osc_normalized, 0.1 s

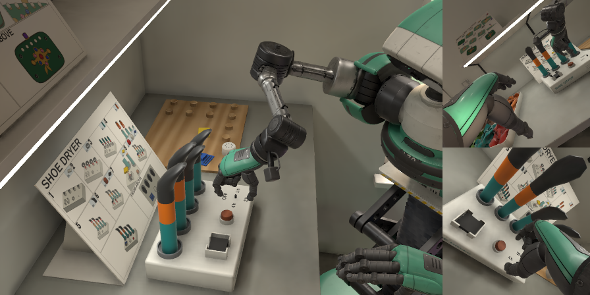R 574 -142 134, -11 -13 -99, 75 -66 1, 36, tips 15 11 124, 15 82 125, 6 43 74, -10 40 66, -21 40 60. L 553 246 202, 42 -46 -79, -52 59 -62, 96, tips 15 12 123, 21 -106 124, 4 -106 125, -13 -107 122, -28 -104 102. Base. Camera 1034 565 806, -43 -72 -54, -86 51 1

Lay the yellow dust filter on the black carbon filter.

[-0.085, -0.092, 0.007, 0.010, -0.016, 0.023, 0.24, 0.000, 0.000, 0.000, 0.000, 0.000, 0.000, 0.000, 0.000, 0.000, 0.000, 0.000, 0.000, 0.000, 0.000, 0.000, 0.000, 0.000, 0.000, 0.000, 0.000, 0.000, -1.00, 0.000, 0.000, 0.000, 0.000, 0.000, 0.000, 0.000, 0.000, 0.000, 0.000, 0.000, 0.000, 0.000, 0.000, 0.000, 0.000, 0.000, 0.000]
